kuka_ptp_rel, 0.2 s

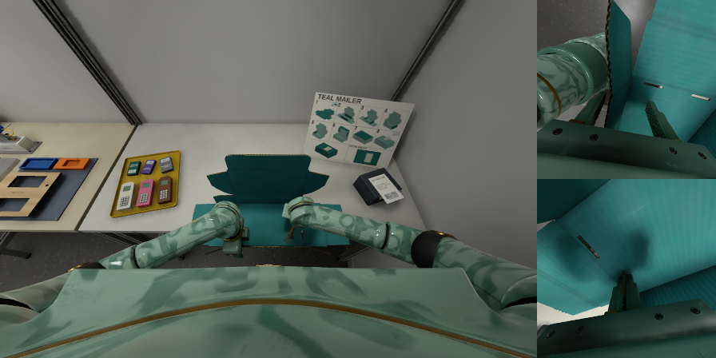R joints 27 25 -75 96 40 -94 116, 353 -113 877, 34 -9 -94, 27 96 1, 2. L joints 14 27 -60 108 63 -107 6, 245 96 893, -5 -7 -100, 100 1 -5, 70. Torso joints 522. Base. Head 0 57. Camera 89 -1 1547, 54 0 -84, 0 -100 0

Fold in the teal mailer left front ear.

R: PTP_REL {A1 0.01, A2 0.05, A3 0.01, A4 0.00, A5 0.01, A6 0.08, A7 -0.05}
R: GRIP(0.0)
L: PTP_REL {A1 -0.96, A2 4.72, A3 1.26, A4 1.64, A5 0.74, A6 2.77, A7 -2.92}
